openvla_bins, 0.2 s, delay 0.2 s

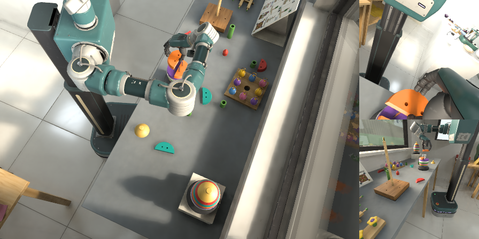R -24 -287 1239, -17 42 89, -88 -47 5, 43, tips 15 17 124, 24 75 126, 6 75 125, -10 43 56, -22 42 51. Base. Camera 2061, 4 -38 -93

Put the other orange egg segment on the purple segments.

128 131 133 128 128 128 76 128 128 128 128 128 128 128 128 128 128 128 128 128 128 128 128 128 128
